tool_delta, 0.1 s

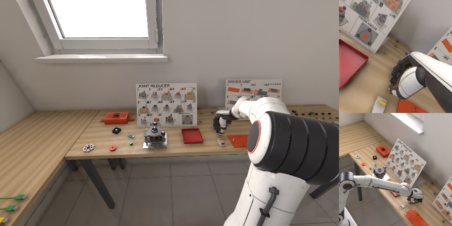R 326 565 640, 0 100 0, -3 0 100, 35, tips 22 38 176, 33 94 178, 9 94 178, -14 57 94, -30 55 85. Base. Camera 586, 0 56 83, 100 0 0

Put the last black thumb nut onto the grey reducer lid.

R500500502500500500495t500503501i500496500m500495500r500500500l500500500 B500500500
